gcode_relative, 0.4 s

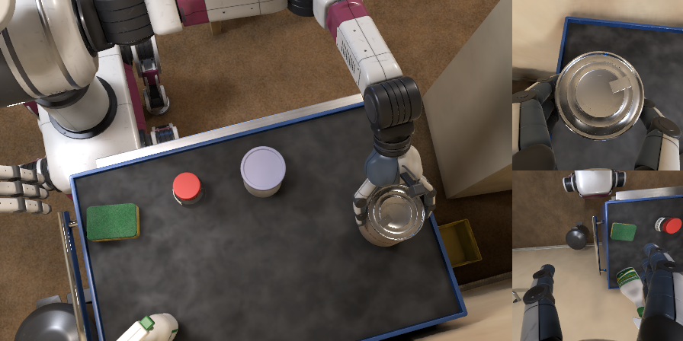R 460 3 1256, 0 0 -100, 0 100 0, 126, tips 0 -75 145, 23 74 147, 0 74 147, -23 74 147. L 592 622 1043, 61 0 -79, 0 -100 0, 97, tips 0 59 145, 23 -53 146, 0 -55 147, -23 -54 147. Camera 691 338 2023, -23 6 -97, 26 97 0

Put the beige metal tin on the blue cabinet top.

T2 G91 G1 X0.0 Y0.0 Z0.0 A0.0 B0.0 C0.0 S78.2
T2 M100 (thumb) 0.0 -27.0 -1.0
T2 M100 (index) 0.0 16.7 0.2
T2 M100 (middle) 0.0 11.2 0.1
T2 M100 (ring) 0.0 15.6 -0.8
